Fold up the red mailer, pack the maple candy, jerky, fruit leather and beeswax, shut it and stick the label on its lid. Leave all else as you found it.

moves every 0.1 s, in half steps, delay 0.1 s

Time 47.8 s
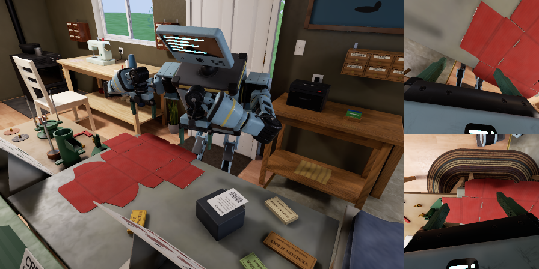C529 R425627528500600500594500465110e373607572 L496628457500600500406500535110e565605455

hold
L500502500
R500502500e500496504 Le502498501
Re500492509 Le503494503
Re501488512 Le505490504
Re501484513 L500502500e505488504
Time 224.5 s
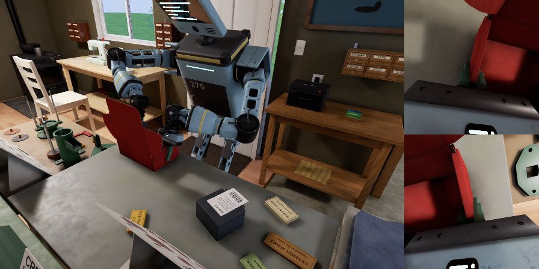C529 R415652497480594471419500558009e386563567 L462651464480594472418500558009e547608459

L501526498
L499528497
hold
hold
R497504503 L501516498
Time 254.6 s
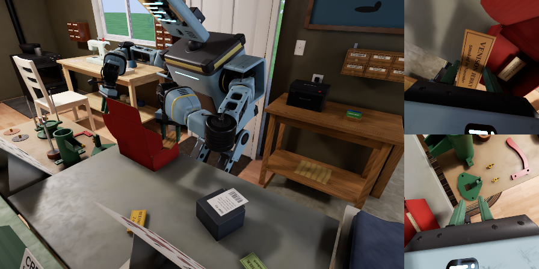C529 R373623529475594477433500574030e387559618 L467627469501600500406501533054e514585409

L424516527499532502500
L440514517502526501500
L460512506502516501500
L479506502
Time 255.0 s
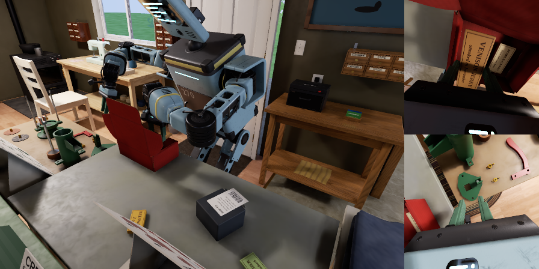C529 R373623530475594477433500574030e387560618 L452631475501600500416501555054e500586416

L496502500499502502500
hold
hold
hold
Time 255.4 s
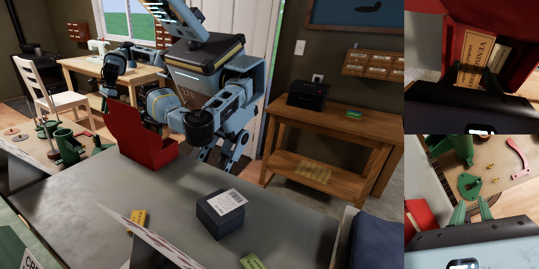C529 R373623529475594477433500574030e387560618 L449632475500600500418500557054e499586417

hold
L499516497
L496534494
L496550494
L496560494
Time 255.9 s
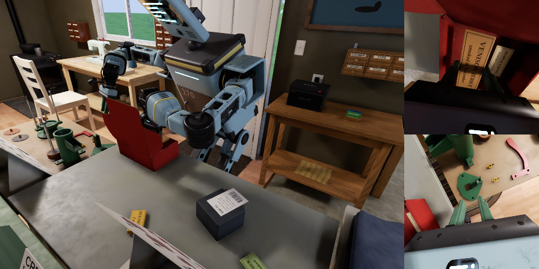C529 R373623529475594477433500574030e387560618 L449637475500600500418500557054e500588417

L498564495
L500560496e509524504
L501548498
L502532501
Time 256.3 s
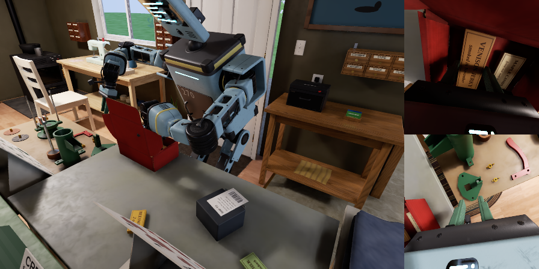C529 R373623529475594477433500574030e387559618 L448650473500600500418500557054e502594418

L502518501
hold
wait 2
L500502500
L499506502
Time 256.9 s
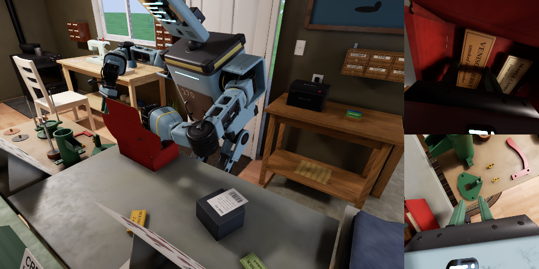C529 R373623529475594477433500574030e387559618 L449653474500600500418500557054e503596418

L499508502
L500506500
L500504500
hold
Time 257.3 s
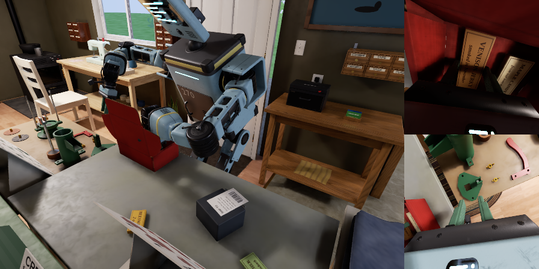C529 R373623529475594477433500574030e387559618 L449655474500600500418500557054e503597419

hold
L500502500500500500516
hold
hold
hold
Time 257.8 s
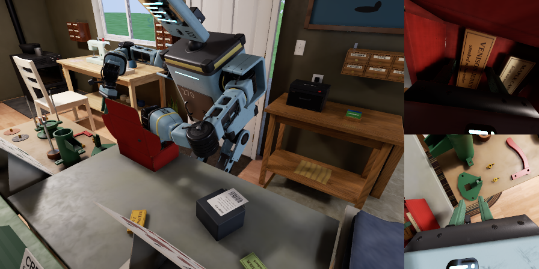C529 R373623529475594477433500574030e387559618 L449655474500600500418500557070e503597419

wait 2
L501486503
L501460503
L501434503
L500416500e489454491
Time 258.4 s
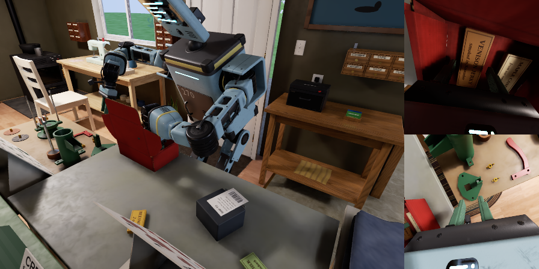C529 R373623529475594477433500574030e387559618 L449651474500600500418500557070e502596418

L508412497500498500500
L521420492500496500500
L524446491501496498500
L511476494
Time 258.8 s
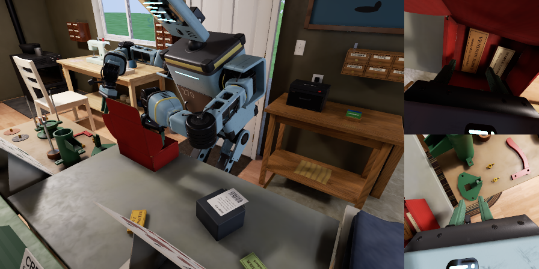C529 R373623530475594477433500574030e387559618 L451633473499600500417500556070e502587416

hold
hold
hold
L536492483500492500500
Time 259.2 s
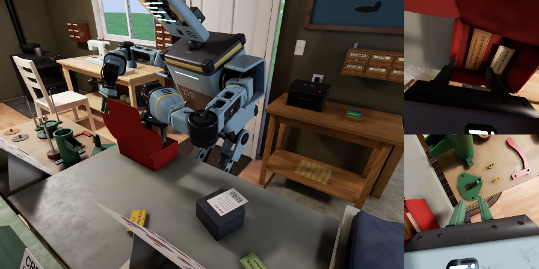C529 R373623529475594477433500574030e387559618 L452630473500600500417500555070e502585415

L570484466500484500500
L586486455500480500500
L587492451500480500500e596488462
L583494443500476500500
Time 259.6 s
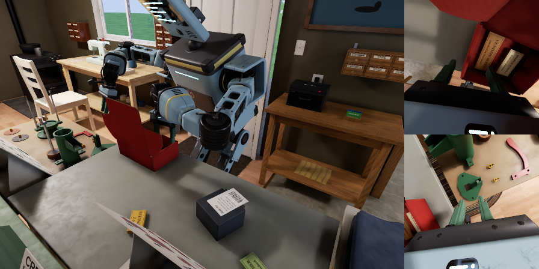C529 R373623529475594477433500574030e387559618 L465627466500600500412500547070e515585409

L574494432501472498500
L566498426499468497500
L559500421498466499500
L555500417500468500500
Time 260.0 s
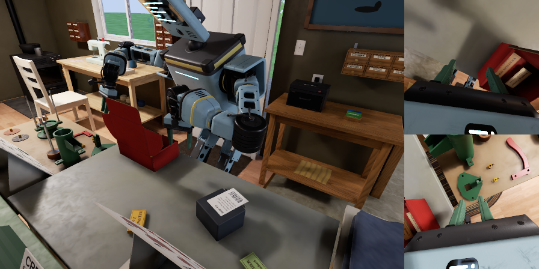C529 R373623529475594477433500574030e387559618 L481626452500600500404500527070e540582403

L550500413501470498500
L544500410501472498500
L543502408498472499500
L543502408498470499500
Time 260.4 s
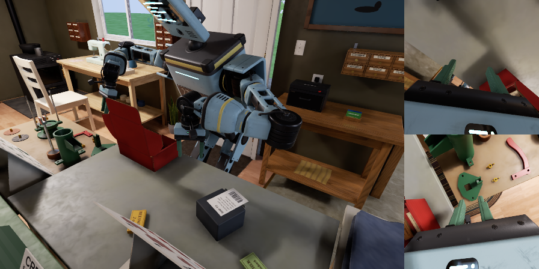C529 R373623529475594477433500574030e387559618 L492626433500600500400500504070e564578404

L543500408500472500500
L543500408500472500500
L546502407498472499500
L544502410498474499500
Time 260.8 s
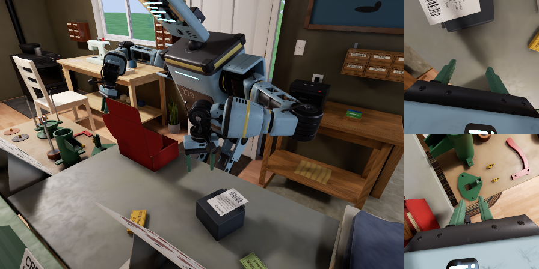C529 R373623529475594477433500574030e387559618 L502627413500600501402501482070e579574409

L544502412500476500500
L545502413500480500500
L549502415498486499500
L549502415497488501500
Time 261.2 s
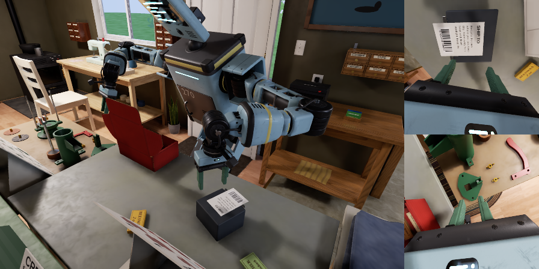C529 R373623529475594477433500574030e387559618 L512627393501600501406501465070e586572413

L547504414497490501500
L550504413498490499500
L550504413500490500500
L552504414500490500500
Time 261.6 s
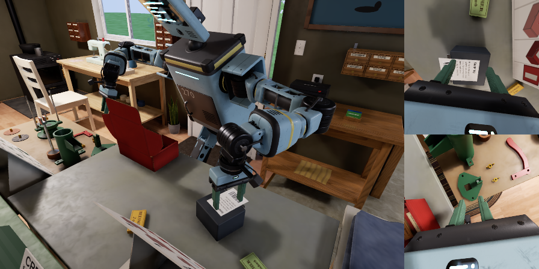C529 R373623529475594477433500574030e387559618 L523628374500600500410500457070e589571414

L551506415498490499500e486498492
L550508417498492499500
L547512420498492499500
L544532430499492497500
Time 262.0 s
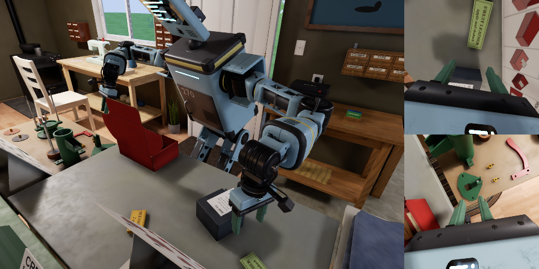C529 R373623529475594477433500574030e387559618 L535629355500600500413500450070e586571412

L537550442
L525572459
L516584474
L506572487e483518494
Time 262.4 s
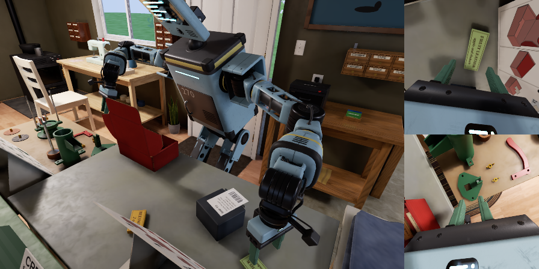C529 R373623529475594477433500574030e387559618 L543639342501600500415501447070e579576409

L499548497
L497522501
hold
hold
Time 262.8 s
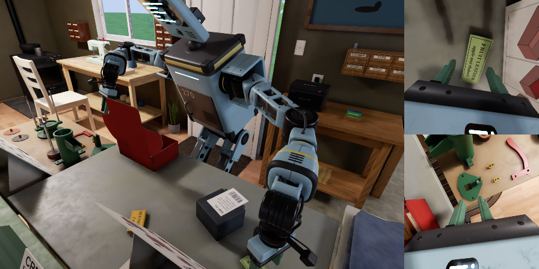C529 R373623529475594477433500574030e387560618 L544651341501600500415501447070e576579408

hold
L496510498500498500500
L494520495
L495522496
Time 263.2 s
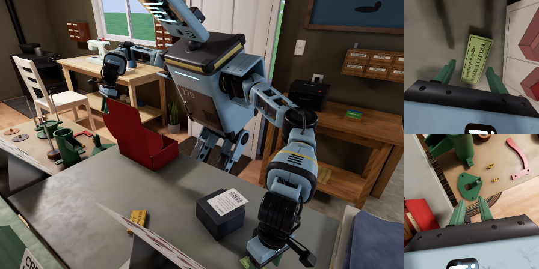C529 R373623529475594477433500574030e387559618 L543652341501600500415501447070e575579408

L499518497
L498514499
L500508500
L500504500
